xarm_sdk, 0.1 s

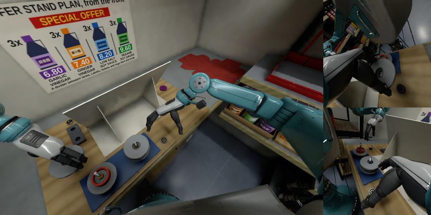R 363 -63 114, -45 13 -88, 29 96 0, 96, tips 15 -17 121, 21 111 121, 4 111 123. L 298 267 136, -1 1 -100, 38 93 0, 93, tips 15 7 124, 22 -101 126, 4 -101 125. Base. Camera 130 -13 526, 65 -11 -75, -16 -99 0
right.set_servo_cartesian([363.0, -63.2, 113.7, -179.8, -28.1, 163.1])
right.set_gripper_position(850)
right.move_thumb(15.5, -17.2, 120.5)
right.move_index(21.0, 111.0, 121.1)
right.move_middle(4.0, 111.4, 122.7)
left.set_servo_cartesian([297.5, 266.6, 136.2, 179.9, -0.7, 158.0])
left.set_gripper_position(823)
left.move_thumb(15.0, 7.3, 124.5)
left.move_index(21.7, -100.6, 125.8)
left.move_middle(3.9, -100.8, 125.2)
base.move(0.0, 0.0, 0.0)

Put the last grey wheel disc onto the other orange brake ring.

right.set_servo_cartesian([363.1, -63.3, 113.7, -179.8, -28.1, 163.1])
right.move_thumb(14.8, -18.1, 120.3)
right.move_index(20.9, 110.9, 121.1)
right.move_middle(4.0, 111.9, 122.0)
left.set_servo_cartesian([273.9, 228.8, 145.2, 180.5, -1.1, 155.5])
left.set_gripper_position(695)
left.move_thumb(15.0, -6.3, 127.1)
left.move_index(20.3, -93.0, 128.0)
left.move_middle(4.6, -94.4, 125.2)
